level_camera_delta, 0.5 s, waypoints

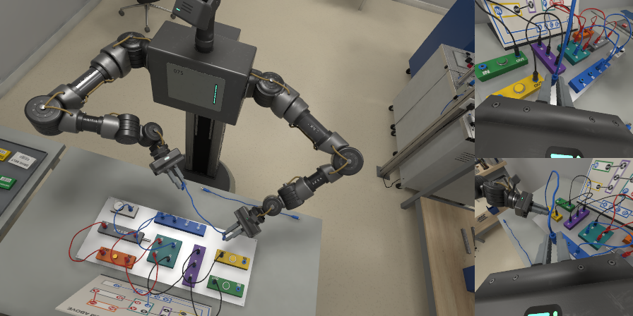R -57 936 478, 59 50 -63, -73 0 -69, 12. L 128 1059 335, -74 50 -44, -51 -1 86, 11. Base. Camera 1986, 13 83 54, 99 -16 0

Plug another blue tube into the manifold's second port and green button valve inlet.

R534570477500529500489 L578490421500494499489 B500500500
